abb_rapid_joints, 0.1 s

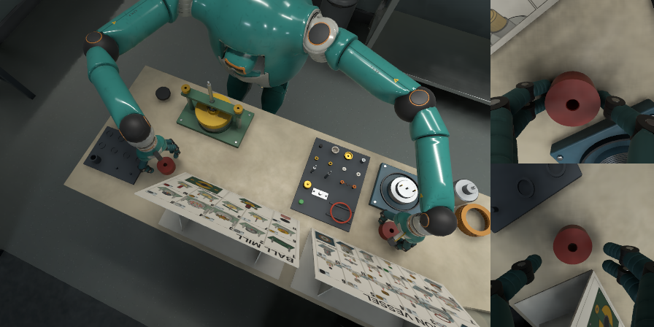R joints 109 47 -70 80 -87 94 83, 572 -101 67, 0 0 -100, -90 44 0, 73, tips 0 -46 145, 12 44 146, -12 44 146. L joints 86 91 -76 51 -73 82 -147, 486 657 17, 0 0 -100, -59 -81 0, 52, tips 0 36 145, 12 -33 146, -12 -34 146. Torso joints 406. Base. Camera 756 271 917, -31 -13 -94, -39 92 0
T_ROB_R: MoveAbsJ [109.1,47.3,-70.1,80.3,-87.3,93.9,83.0], vmax, fine, tool0;
T_ROB_R: g_MoveTo 72.8;
T_ROB_R: Set_thumb [0.0,-45.5,145.0];
T_ROB_R: Set_index [11.5,44.3,146.2];
T_ROB_R: Set_middle [-11.5,44.5,146.3];
T_ROB_L: MoveAbsJ [85.8,91.2,-75.5,50.6,-73.0,81.8,-146.7], vmax, fine, tool0;
T_ROB_L: g_MoveTo 52.3;
T_ROB_L: Set_thumb [0.0,36.1,145.2];
T_ROB_L: Set_index [11.5,-32.9,146.4];
T_ROB_L: Set_middle [-11.5,-33.7,146.4];
Set_torso [405.9];
Set_base [0.0,0.0,0.0];

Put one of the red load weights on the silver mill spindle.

T_ROB_R: g_MoveTo 73.3;
T_ROB_R: Set_thumb [0.0,-45.8,145.0];
T_ROB_R: Set_index [11.5,44.7,146.2];
T_ROB_R: Set_middle [-11.5,44.8,146.3];
T_ROB_L: g_MoveTo 33.6;
T_ROB_L: Set_thumb [0.0,8.1,137.2];
T_ROB_L: Set_index [11.5,-12.3,141.1];
T_ROB_L: Set_middle [-11.5,-12.9,141.1];
Set_base [0.0,-0.1,0.0];
